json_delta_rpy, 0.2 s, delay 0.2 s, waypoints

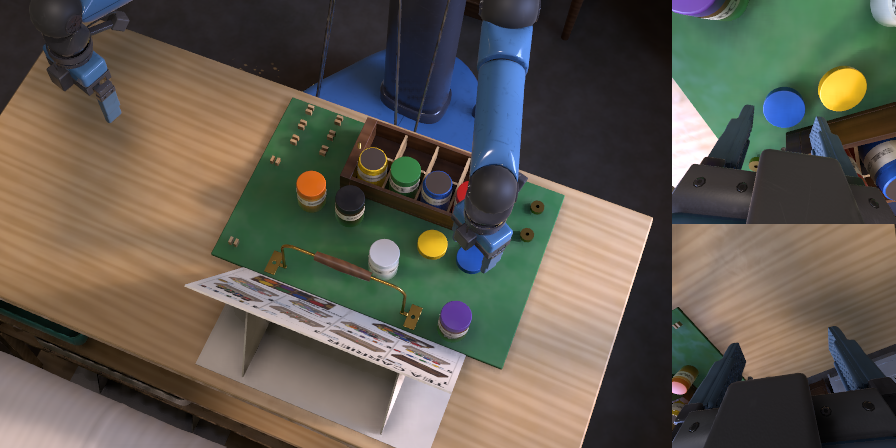R 602 -302 234, 0 0 -100, -20 -98 0, 94. L 468 364 59, 0 0 -100, -41 -91 0, 65. Base. Camera 1191 489 1614, -38 -21 -90, -48 88 0

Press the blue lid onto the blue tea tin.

{"right": {"position": {"x": 0.1, "y": 0.0, "z": -0.2}}, "left": {"position": {"x": -0.5, "y": -0.4, "z": -36.4}, "rotation": {"roll": -0.3, "pitch": 0.1, "yaw": -0.1}}, "base": {"forward": -0.3, "left": -0.2, "turn_left": 0.0}}
